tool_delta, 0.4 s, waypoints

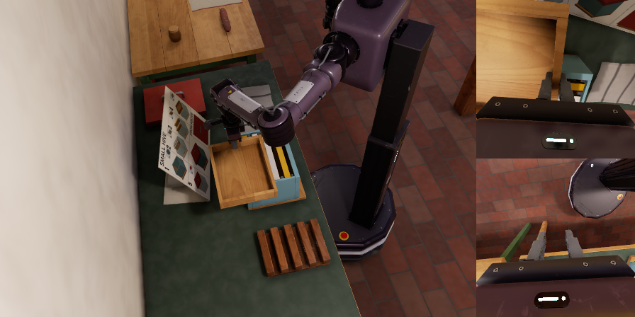R 305 1276 1585, 1 100 0, 15 0 -99, 35. L -132 1296 1039, 0 100 1, -19 -1 98, 12. Base. Camera 1519, -7 80 60, 100 9 0

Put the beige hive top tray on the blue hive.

R500500500500500500500 L421559499501500502488 B500500500
